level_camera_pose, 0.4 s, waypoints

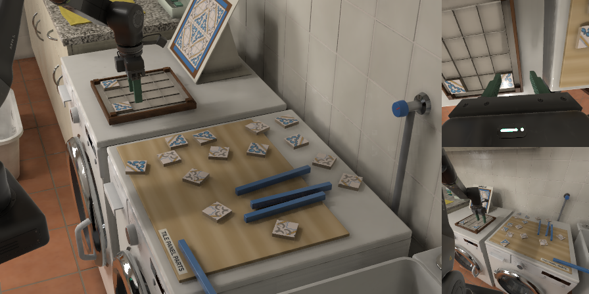R -249 846 1622, 2 100 1, 32 0 -95, 62. Base. Camera 928, -1 54 84, 100 1 0
R438711655502600501532500405062 B500500500

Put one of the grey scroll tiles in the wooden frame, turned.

R471709640512599501513500401062
